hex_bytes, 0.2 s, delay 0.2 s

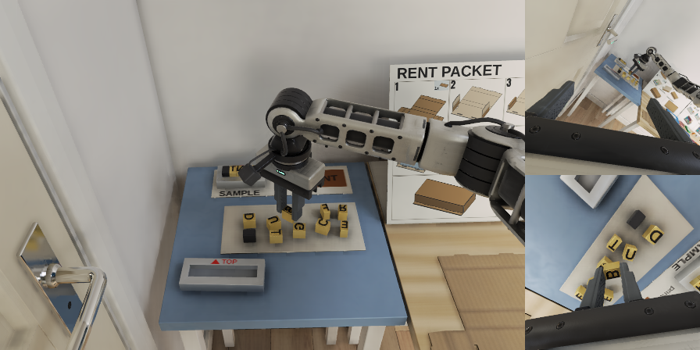R 27 577 561, 0 100 0, -78 0 62, 23. L -99 340 -102, -13 29 95, 90 -37 23, 110. Camera 648, -3 66 75, 100 4 0

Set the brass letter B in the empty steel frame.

97D7648077FC811B78D7B800800800800800800000
